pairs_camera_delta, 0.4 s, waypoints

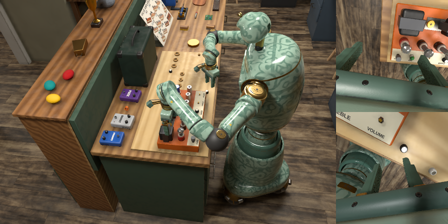R 249 -172 1719, 8 68 73, -51 -60 62, 43. L 13 54 1367, 8 68 73, 29 -72 63, 110. Base. Camera 2079, -8 -68 -73

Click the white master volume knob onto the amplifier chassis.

R: position x=+0 y=+1 z=-1 rotation rx=+0.0 ry=-0.1 rz=+0.4 | L: position x=+0 y=+1 z=+0 rotation rx=+0.3 ry=-0.2 rz=+0.1 | base forward=-10 left=-21 turn_left=-8.4
